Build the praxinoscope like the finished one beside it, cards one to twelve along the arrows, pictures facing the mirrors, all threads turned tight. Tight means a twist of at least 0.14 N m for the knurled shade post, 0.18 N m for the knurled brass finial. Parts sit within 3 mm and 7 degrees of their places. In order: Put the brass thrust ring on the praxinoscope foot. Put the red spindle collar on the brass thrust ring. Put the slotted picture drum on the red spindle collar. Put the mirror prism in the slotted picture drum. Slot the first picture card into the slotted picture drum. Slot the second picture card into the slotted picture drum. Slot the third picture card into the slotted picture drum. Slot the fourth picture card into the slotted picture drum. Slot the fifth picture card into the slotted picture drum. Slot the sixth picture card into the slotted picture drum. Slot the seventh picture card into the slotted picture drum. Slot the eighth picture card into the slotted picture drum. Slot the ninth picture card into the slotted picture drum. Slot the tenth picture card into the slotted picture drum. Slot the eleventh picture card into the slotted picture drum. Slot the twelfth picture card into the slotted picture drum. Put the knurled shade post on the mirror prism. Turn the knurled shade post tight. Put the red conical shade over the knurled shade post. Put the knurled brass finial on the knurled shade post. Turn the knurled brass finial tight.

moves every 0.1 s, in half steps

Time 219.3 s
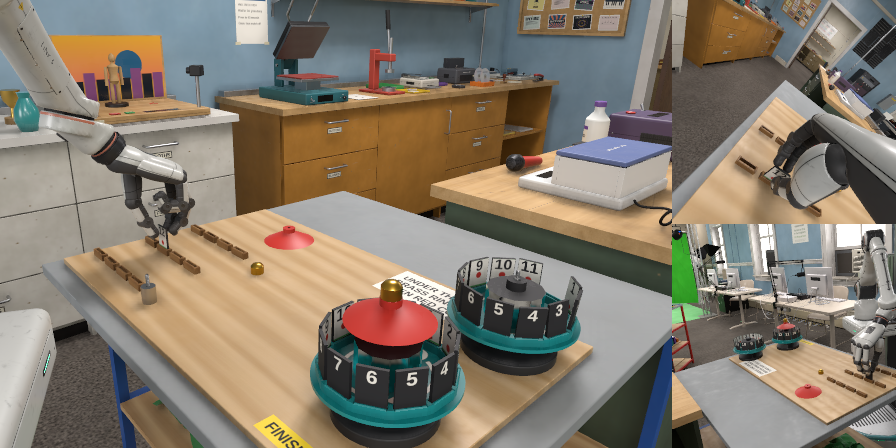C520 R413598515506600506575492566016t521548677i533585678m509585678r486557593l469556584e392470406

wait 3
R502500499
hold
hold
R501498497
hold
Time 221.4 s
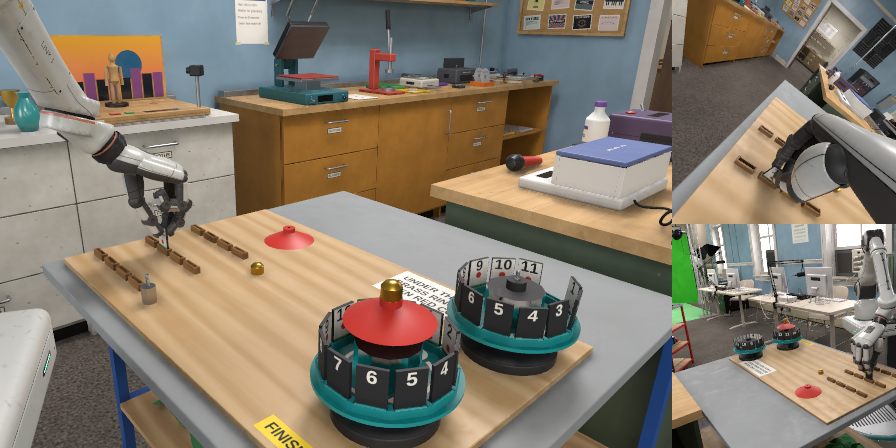C520 R413597515506600506575492566000t522556676i534577678m509577678r486557589l470557581e392469406

R520452490r500500496
R544452480500502500500r500501496l500501497
R570464466500504500500r500501496l500501497
R591474458500504500500
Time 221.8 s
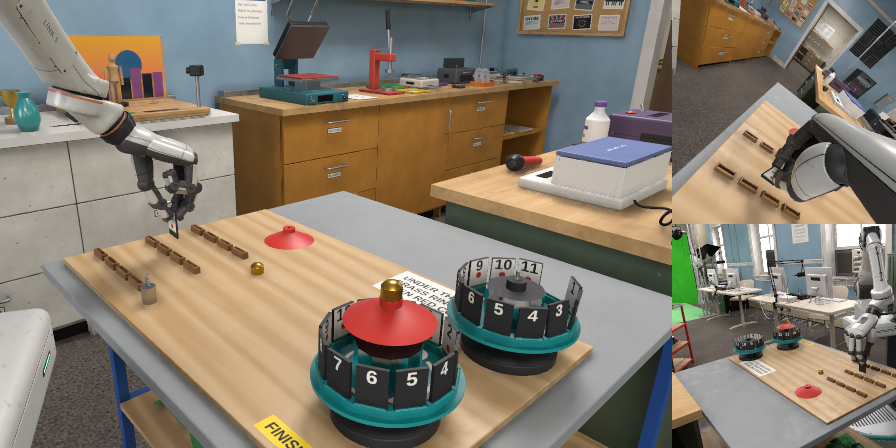C520 R422587511506600506576491565000t522556676i533577678m509577678r486558584l470558577e395464398

R600482453498504501500r499501496l500501497
R596480455500504500500
R599480451500506500500r499501497l500501497
R597480452
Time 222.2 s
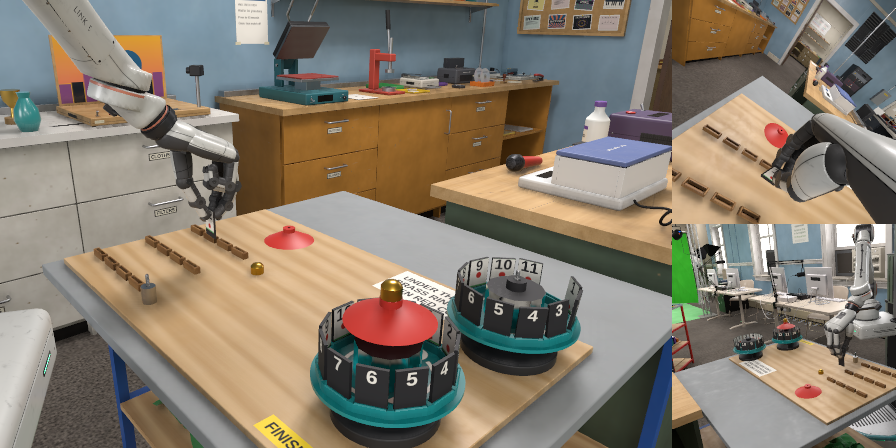C520 R444583501506600505578492563000t522556676i533577678m509577678r486559581l469559573e402461391

R596480455499504498500r500502499
R598480454499506498500
R599482451
R599480451502504499500
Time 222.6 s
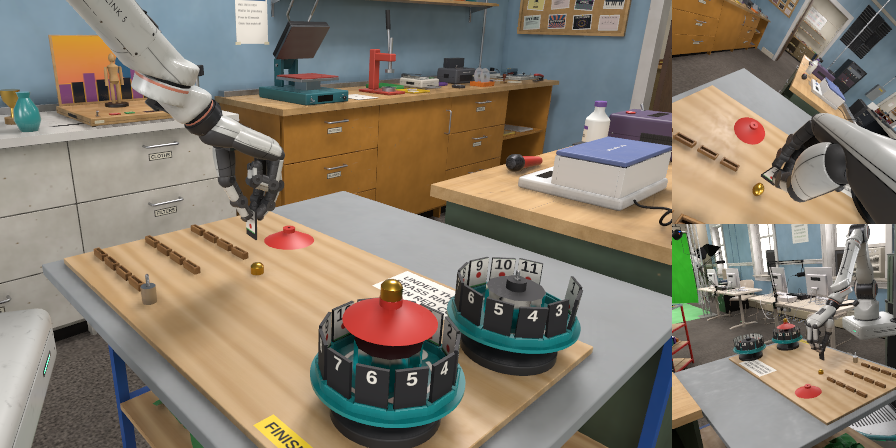C520 R465580491506600505579493561000t522556676i533577678m509577678r486560580l469560572e408459385

R595480453502506499500
R597480452499506498500
R598478454499504498500
R598478454499504498500
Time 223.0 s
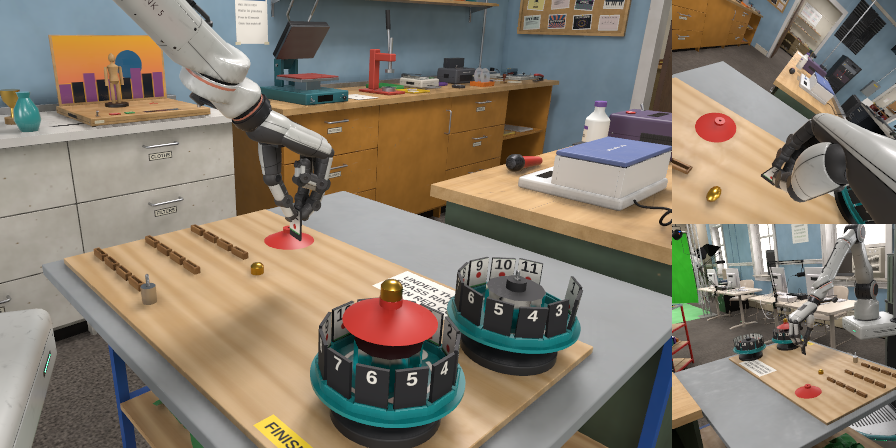C520 R487576481505600505581493558000t522556676i533577678m509577678r486560580l469560572e413458381

R597480452499506498500
R597480452
R595480453501504497500
R600478453501506497500
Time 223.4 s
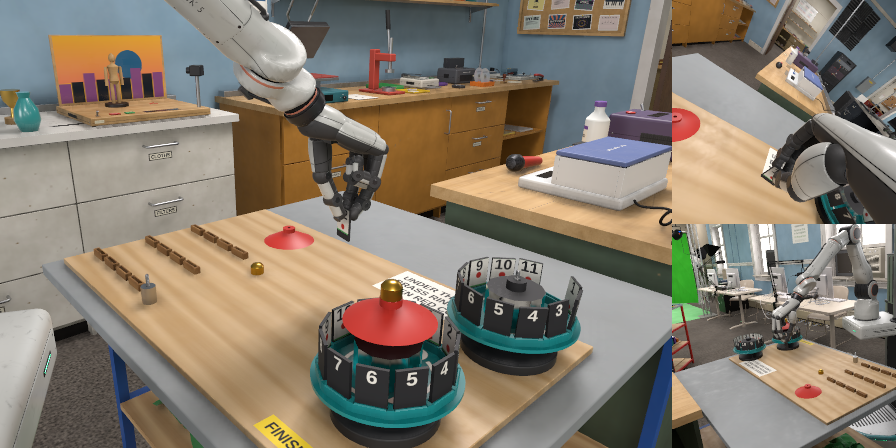C520 R508572471506600504583493555000t522556676i533577678m509577678r486560580l469560572e419459379

R600478453
R597480452499504498500
R596478451499506498500
R596478451
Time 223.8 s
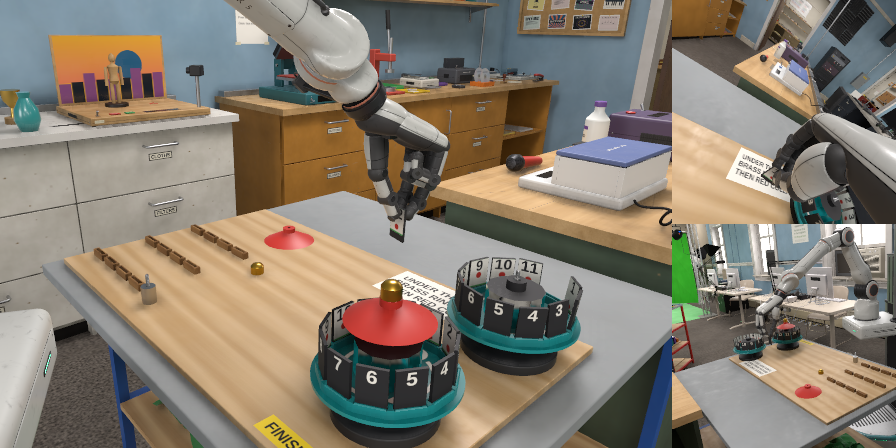C520 R531568461506600504585493552000t522556676i533577678m509577678r486560580l469560572e428462378

R595480453501504497500
R595480453501506497500
R597480452
R595480453499504498500
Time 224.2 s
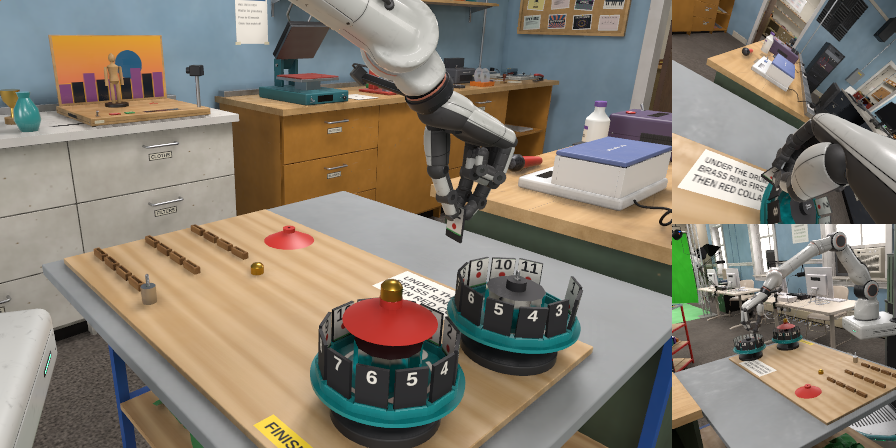C520 R552564451506600504586493550000t522556676i533577678m509577678r486560580l469560572e438467378

R597480452499506498500
R597480452
R597486452501504497500
R592494455501506497500
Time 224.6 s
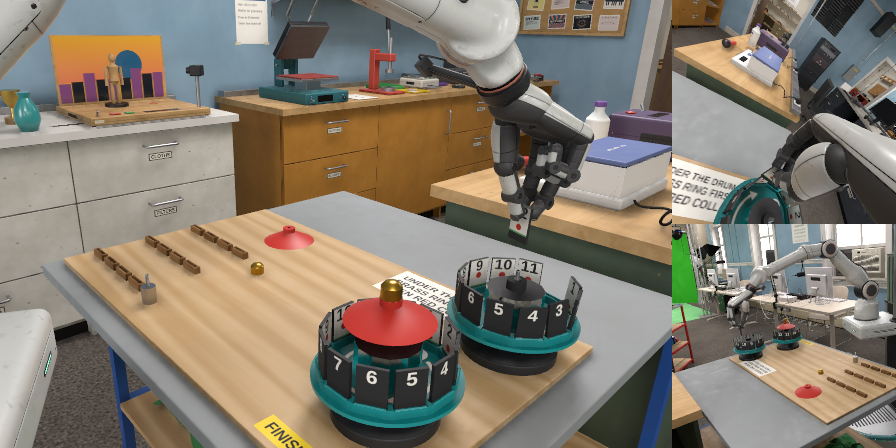C520 R574560441505600503588494547000t522556676i533577678m509577678r486560580l469560572e451477377

R568530465
R544568477501504497500
R518580491
R503564496
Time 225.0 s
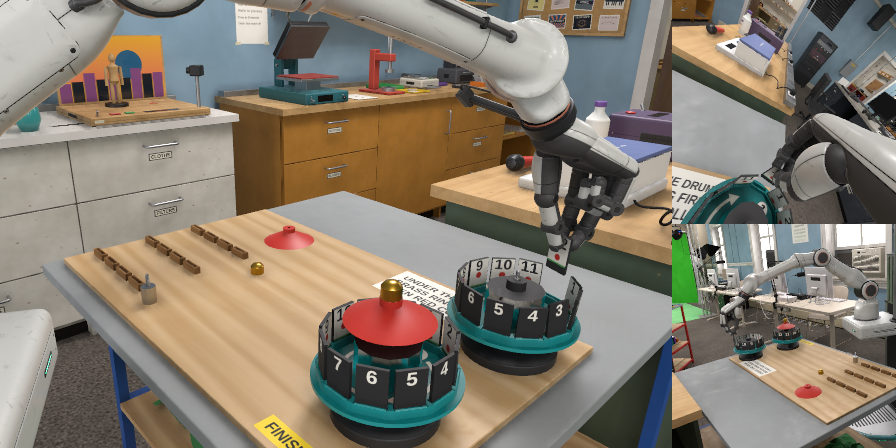C520 R585572436505600503589494545000t522556676i533577678m509577678r486560580l469560572e460486377

R495542498
R496526500
R497514499
R497510499
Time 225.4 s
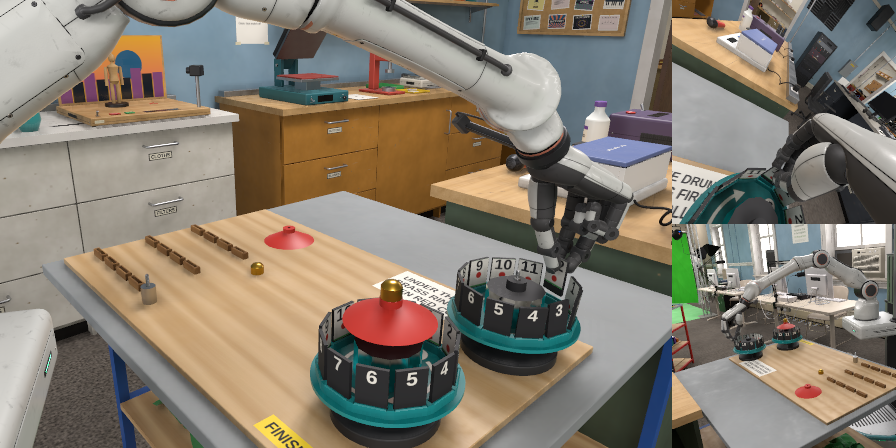C520 R585579436506600503589493545000t522556676i533577678m509577678r486560580l469560572e461488378

hold
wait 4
R497498499
hold
hold
